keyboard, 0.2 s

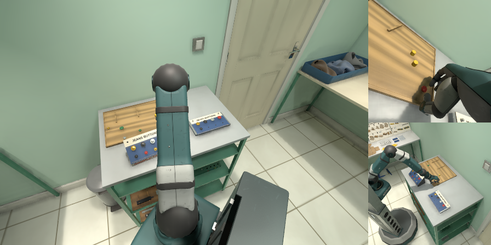R -73 727 704, 0 100 0, -7 0 100, 11, tips 17 28 106, 18 65 107, 7 44 74. Base. Head -60 46. Camera 748, 0 72 70, 100 0 0

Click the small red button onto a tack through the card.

> a7 f7 w3
